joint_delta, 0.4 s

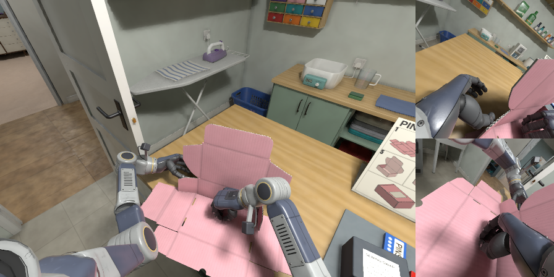R joints -4 26 -25 85 39 -81 -46, 446 49 866, 1 1 -100, 21 98 1, 4, tips 16 39 122, 21 56 124, 4 60 124, -13 63 122, -28 65 109. L joints 12 38 30 50 50 -92 -16, 574 203 902, -17 -91 -38, -98 13 11, 51, tips 15 -14 124, 21 -80 125, 4 -80 125, -13 -81 121, -32 -82 109. Torso joints 619. Base. Head 14 40. Camera 115 21 1489, 74 18 -65, 24 -97 0

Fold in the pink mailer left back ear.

R500495499493498505495525t498484503i500514504m500507503r500500500l500500500 L488451527555543464526504t501504501i500499501m500500500r500499500l504499500 B500500500
